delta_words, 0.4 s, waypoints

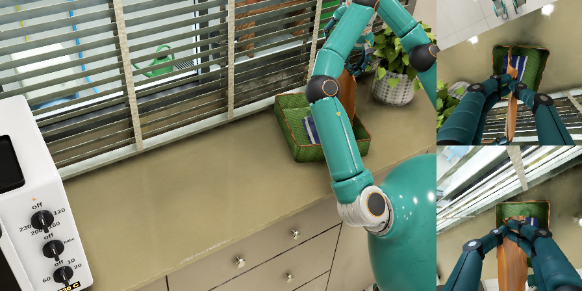R 399 703 1500, -33 92 22, 94 29 18, 0, tips 0 -8 146, 12 5 147, -12 3 147. L 428 700 1268, 7 99 14, -99 9 -14, 0, tips 0 6 147, 12 -4 147, -12 -4 147. Base. Camera 1055, -1 62 78, 100 1 0

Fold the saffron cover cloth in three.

R left 1 tipaway 0t500514494i500490496m500490495 L right 0t500485493i500511495m500511495 B500501500
